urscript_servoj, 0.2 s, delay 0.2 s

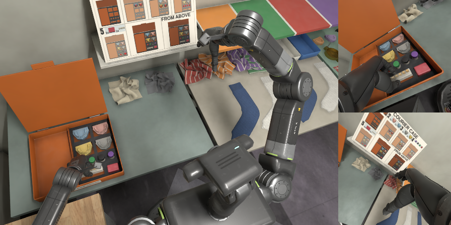R joints 129 30 -68 81 -96 110 -130, 470 -149 1307, 0 0 -100, 100 0 0, 96, tips 15 -12 123, 21 106 124, 4 106 125, -13 107 122, -28 104 102. L joints 106 97 -110 129 72 -54 42, 359 360 879, -12 -18 -98, -99 -2 12, 7, tips 15 -30 124, 16 -59 126, 7 -45 63, -10 -42 56, -22 -41 51. Torso joints 250. Base. Camera -23 215 1901, 46 -23 -86, -34 -94 7
servoj([2.2523, 0.5217, -1.1809, 1.4192, -1.6693, 1.9283, -2.2675]) # right
rq_move(0) # right
set_thumb([0.015, -0.012, 0.123]) # right
set_index([0.021, 0.106, 0.124]) # right
set_middle([0.004, 0.106, 0.125]) # right
set_ring([-0.013, 0.107, 0.122]) # right
set_little([-0.028, 0.104, 0.102]) # right
servoj([1.8471, 1.6900, -1.9268, 2.2459, 1.2572, -0.9459, 0.7247]) # left
rq_move(237) # left
set_thumb([0.015, -0.030, 0.124]) # left
set_index([0.016, -0.059, 0.126]) # left
set_middle([0.007, -0.045, 0.063]) # left
set_ring([-0.010, -0.042, 0.056]) # left
set_little([-0.022, -0.041, 0.051]) # left
set_torso([0.250])
set_base([0.000, 0.000, 0.0000])

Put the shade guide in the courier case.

servoj([2.2539, 0.5212, -1.1806, 1.4177, -1.6690, 1.9293, -2.2683]) # right
servoj([1.7982, 1.6749, -1.9691, 2.2287, 1.1861, -0.8737, 0.7520]) # left
rq_move(255) # left
set_thumb([0.018, -0.055, 0.115]) # left
set_index([0.021, -0.034, 0.115]) # left
set_little([-0.021, -0.041, 0.051]) # left
